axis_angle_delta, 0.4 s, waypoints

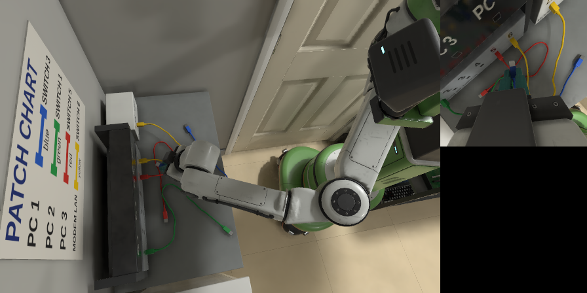R 869 181 118, 49 -16 -86, -30 -95 0, 13. Base. Camera 779 457 919, -9 -41 -91, -99 -4 12

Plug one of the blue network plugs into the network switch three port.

position: 0.2 10.0 -4.1; rotation: 0.00 -0.01 1.00 24.5; gripper: 0.0
base: 0.0 0.0 0.0
